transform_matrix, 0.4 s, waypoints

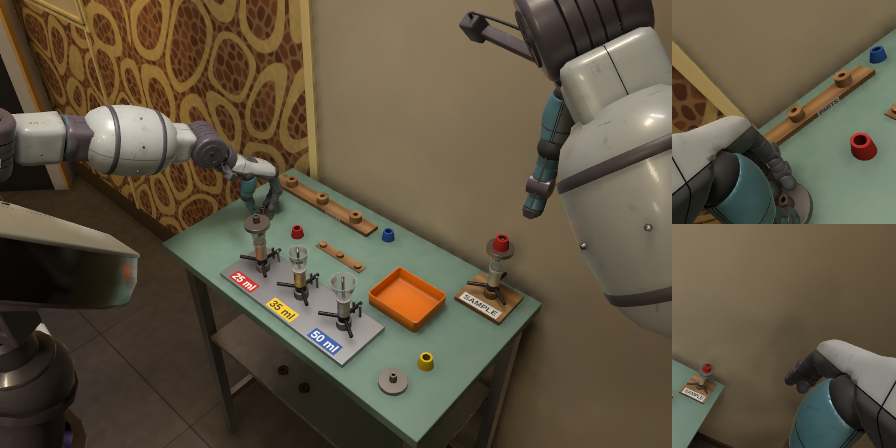R 678 -143 545, 0 0 -100, 100 0 0, 119, tips 21 -13 152, 30 130 154, 6 130 155. L 737 635 31, 0 -1 -100, -100 0 0, 20, tips 21 -38 153, 34 -77 155, 9 -78 155. Base. Camera 120 -386 934, 50 59 -63, 75 -66 -2
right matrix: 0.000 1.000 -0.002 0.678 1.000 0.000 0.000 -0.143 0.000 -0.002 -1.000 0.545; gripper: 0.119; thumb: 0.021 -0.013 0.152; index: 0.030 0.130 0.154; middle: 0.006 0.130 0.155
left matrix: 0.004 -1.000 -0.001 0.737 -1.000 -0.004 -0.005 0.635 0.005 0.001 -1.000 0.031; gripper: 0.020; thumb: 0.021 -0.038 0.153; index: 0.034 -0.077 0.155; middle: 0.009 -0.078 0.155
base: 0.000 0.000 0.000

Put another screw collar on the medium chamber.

right matrix: 0.001 1.000 -0.002 0.678 1.000 -0.001 0.000 -0.143 0.000 -0.002 -1.000 0.544
left matrix: 0.004 -1.000 0.000 0.737 -1.000 -0.004 -0.005 0.635 0.005 0.000 -1.000 0.031; gripper: 0.003; thumb: 0.022 -0.046 0.153; index: 0.034 -0.067 0.155; middle: 0.009 -0.069 0.155
